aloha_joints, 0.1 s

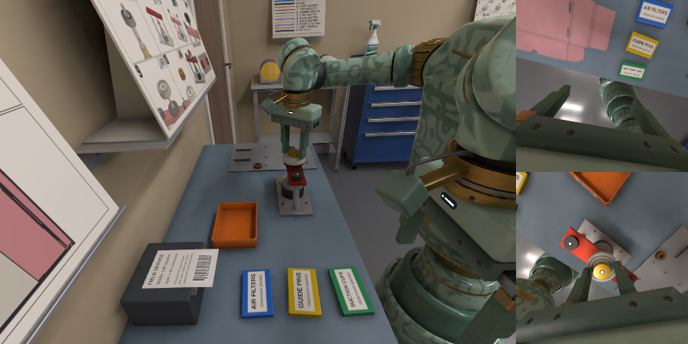R joints 89 33 -70 112 -144 135 157, 447 -125 145, 1 0 -100, 77 -64 1, 40. L joints 101 69 -73 136 -122 128 -156, 346 272 188, 0 0 -100, 0 -100 0, 110. Torso joints 280. Base. Camera 531 438 434, 2 -85 -53, -100 1 -4
[1.766, 1.206, -1.278, 2.382, -2.127, 2.227, -2.731, 1.00, 1.548, 0.577, -1.222, 1.961, -2.516, 2.349, 2.733, 0.36, 0.280, 0.000, 0.000, 0.000]

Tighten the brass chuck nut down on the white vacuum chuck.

[1.766, 1.206, -1.278, 2.382, -2.127, 2.227, -2.731, 1.00, 1.619, 0.593, -1.305, 1.956, -2.406, 2.248, 2.305, 0.36, 0.280, 0.000, 0.000, 0.000]
